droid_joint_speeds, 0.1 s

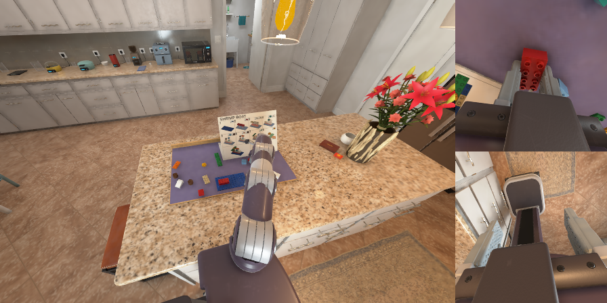R joints -15 1 6 125 0 48 15, 331 -114 1220, 0 0 -100, 0 -100 0, 94. L joints 63 80 6 38 -10 51 -121, 304 724 952, -7 15 -99, -90 -43 0, 31. Torso joints 864. Base. Head 76 45. Camera -39 82 1743, 17 69 -71, 97 -24 0

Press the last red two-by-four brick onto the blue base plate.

[0.00, 0.00, 0.00, 0.00, 0.00, 0.00, 0.00, 0.00, 0.01, 0.00, -0.01, 0.00, 0.01, 0.01, -0.02, 0.78, 0.000, 0.000, 0.000, 0.00, 0.00, 0.00]
